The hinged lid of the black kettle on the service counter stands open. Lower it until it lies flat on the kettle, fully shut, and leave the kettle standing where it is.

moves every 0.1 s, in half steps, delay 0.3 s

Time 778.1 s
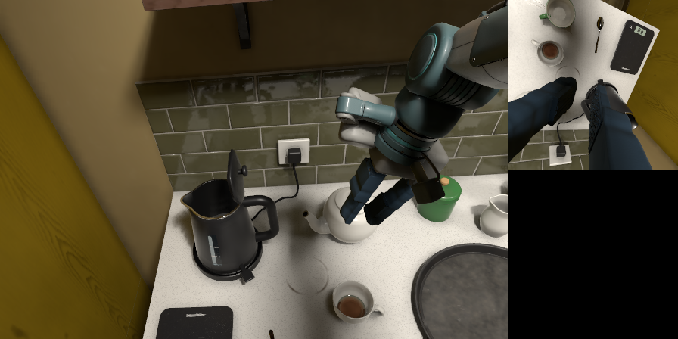C545 R525618338464593500407464500021e560501260

R463530550502502524500
R462526552501500522500
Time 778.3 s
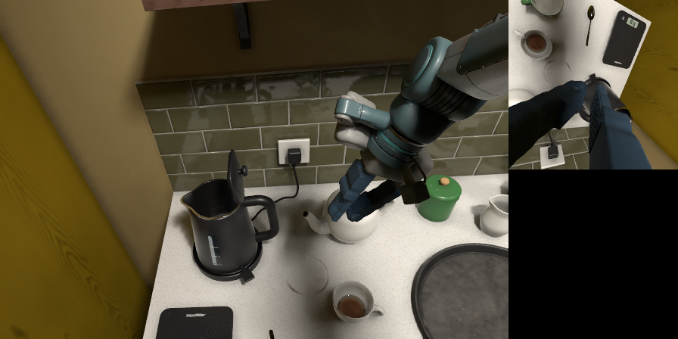C545 R521622343456590499410456500010e560505267

R462522552501500522500
R463520550501500522500
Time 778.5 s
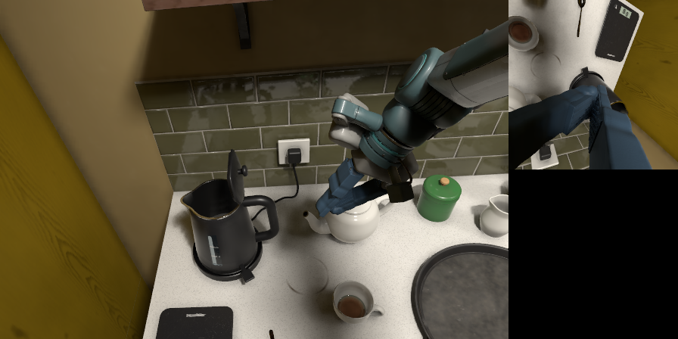C545 R516626349448586500414448500000e560510273

R461518548501500520500
R461514550502502518500
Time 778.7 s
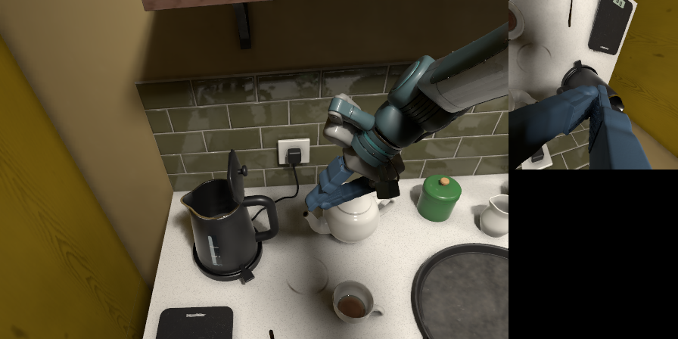C545 R512629355442581499419442500000e560515279

R461510550503502516500
R465508549502500513500
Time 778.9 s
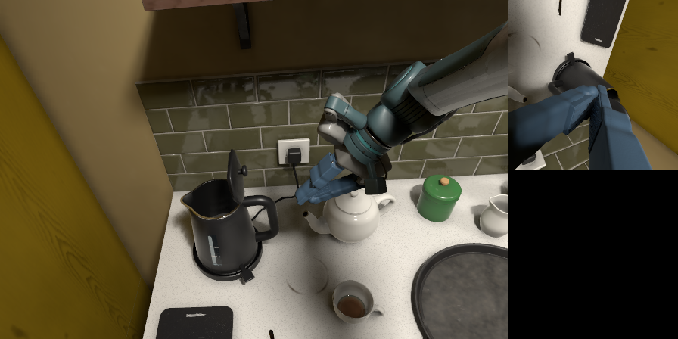C545 R508632360436577499423436500000e559521285

R468506548502500513500
R471504545500500511500
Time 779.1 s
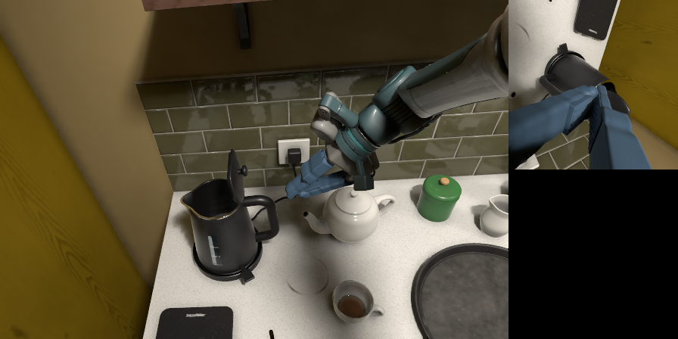C545 R504633366432573500427432500000e558526290

R474502542501502509500
R476500538502502507500
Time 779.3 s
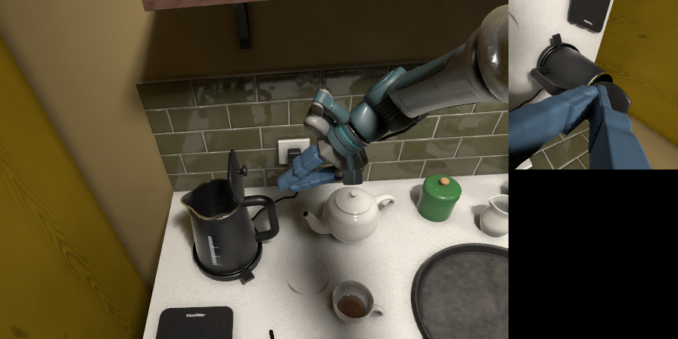C545 R500634372428570499430428500000e557532294

R476498536502502507500
R478498532
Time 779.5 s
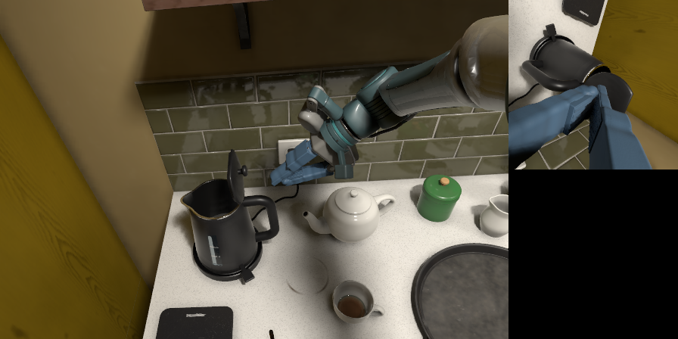C545 R497635377426567499433426500000e556537297

R484498522
hold
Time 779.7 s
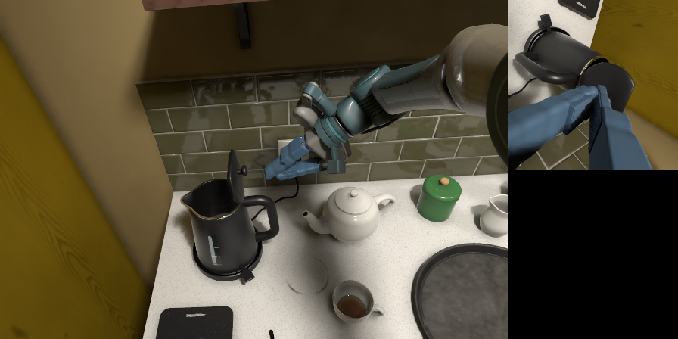C545 R494636381425566500434425500000e555542300

hold
hold
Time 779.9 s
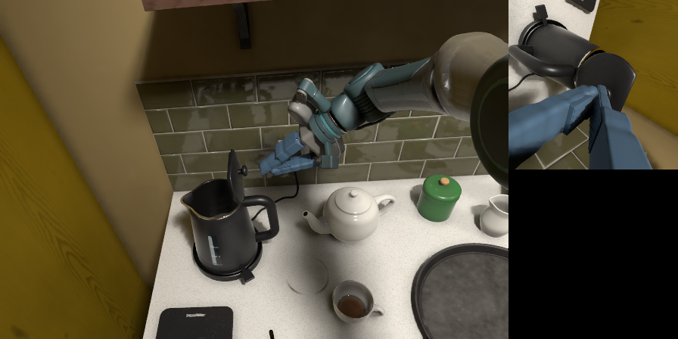C545 R492636385424565500435424500000e554546302

hold
hold
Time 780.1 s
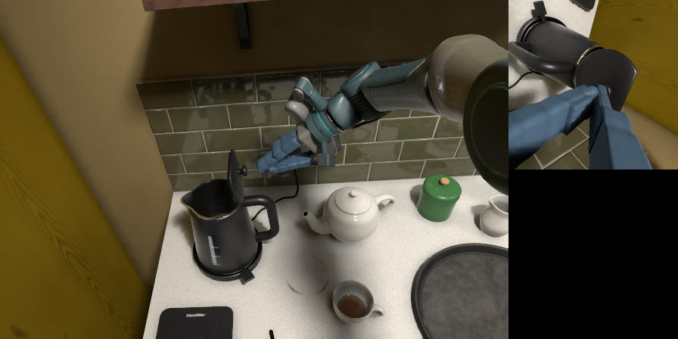C545 R491636385424565500435424500000e554547302

R503496499
R503494497
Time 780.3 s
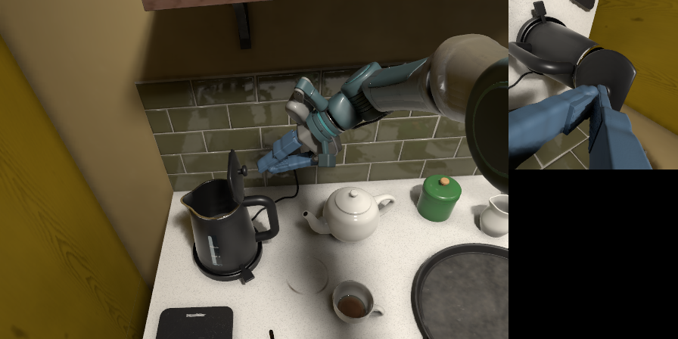C545 R491636385424565500435424500000e554547302

R504494495
hold
hold
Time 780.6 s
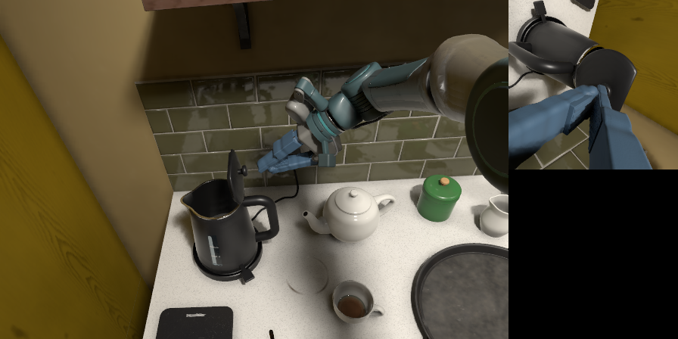C545 R491636385424565500435424500000e554547302

R501500498
R494508498
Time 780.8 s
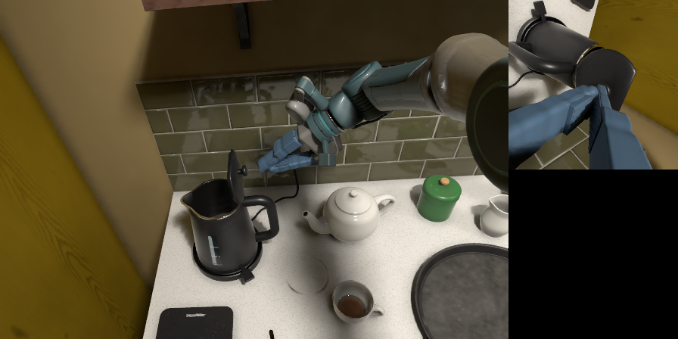C545 R491635385424565500435424500000e554547302

R488516498499498502500
R486512497
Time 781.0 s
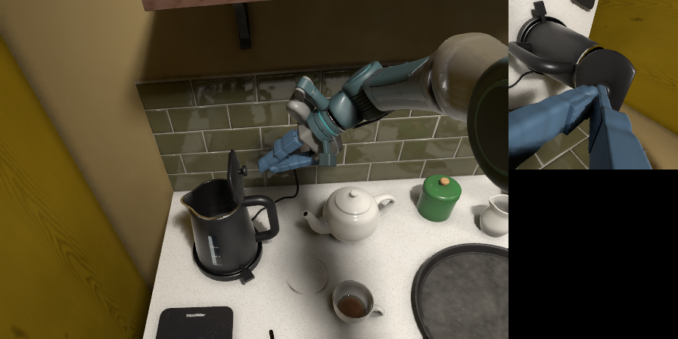C545 R492635385424565501435424500000e554547302

R486504497
R484496496
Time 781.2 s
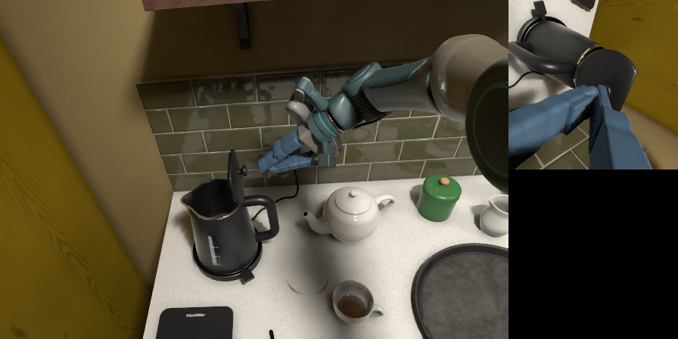C545 R491636385424565500435424500000e554547302

R484496496
R486496497
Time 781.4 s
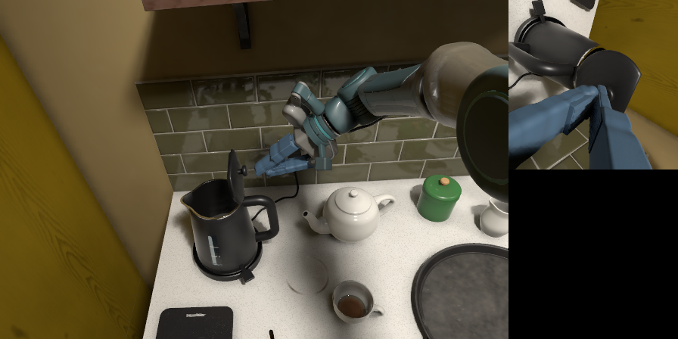C545 R489638385423564499436423500000e553550303

R486494497
R484494496
